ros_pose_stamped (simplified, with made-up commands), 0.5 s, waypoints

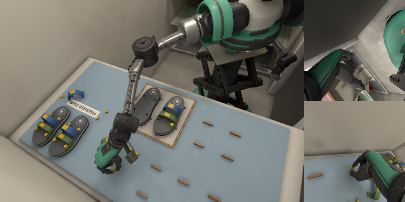R 482 -731 924, 17 2 -98, 16 -99 1, 2, tips 15 34 124, 16 59 126, 6 44 67, -10 41 60, -21 40 55. L 11 275 653, -77 -19 -61, -25 -78 57, 96, tips 15 12 123, 21 -106 124, 4 -106 125, -13 -107 122, -28 -104 102. Base. Camera 706 -572 1596, -58 5 -81, 23 97 -10
right_pose: {position: {x: 0.4818, y: -0.7314, z: 0.9235}, orientation: {x: -0.993, y: -0.082, z: -0.087, w: 0.004}}
right_gripper: {position: 0.0022}
right_thumb: {thumb_x: 0.0150, thumb_y: 0.0341, thumb_z: 0.1244}
right_index: {index_x: 0.0160, index_y: 0.0591, index_z: 0.1258}
right_middle: {middle_x: 0.0065, middle_y: 0.0435, middle_z: 0.0671}
right_ring: {ring_x: -0.0100, ring_y: 0.0412, ring_z: 0.0600}
right_little: {little_x: -0.0214, little_y: 0.0403, little_z: 0.0547}
left_pose: {position: {x: 0.0115, y: 0.2752, z: 0.6526}, orientation: {x: 0.864, y: -0.245, z: -0.382, w: 0.220}}
left_gripper: {position: 0.0960}
left_thumb: {thumb_x: 0.0151, thumb_y: 0.0120, thumb_z: 0.1231}
left_index: {index_x: 0.0211, index_y: -0.1057, index_z: 0.1242}
left_middle: {middle_x: 0.0040, middle_y: -0.1062, middle_z: 0.1253}
left_ring: {ring_x: -0.0125, ring_y: -0.1069, ring_z: 0.1215}
left_little: {little_x: -0.0281, little_y: -0.1044, little_z: 0.1022}
base: {forward: 0.0000, left: 0.0000, turn_left: 0.000}

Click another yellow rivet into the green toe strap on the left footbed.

right_pose: {position: {x: 0.4576, y: -0.7024, z: 0.9265}, orientation: {x: -0.965, y: -0.246, z: -0.083, w: 0.024}}
right_gripper: {position: 0.0000}
right_thumb: {thumb_x: 0.0160, thumb_y: 0.0416, thumb_z: 0.1225}
right_index: {index_x: 0.0167, index_y: 0.0516, index_z: 0.1235}
right_middle: {middle_x: 0.0065, middle_y: 0.0446, middle_z: 0.0656}
right_ring: {ring_x: -0.0100, ring_y: 0.0422, ring_z: 0.0585}
right_little: {little_x: -0.0214, little_y: 0.0414, little_z: 0.0525}
left_pose: {position: {x: 0.0115, y: 0.2751, z: 0.6526}, orientation: {x: 0.864, y: -0.245, z: -0.382, w: 0.219}}
base: {forward: 0.0001, left: 0.0000, turn_left: 0.000}
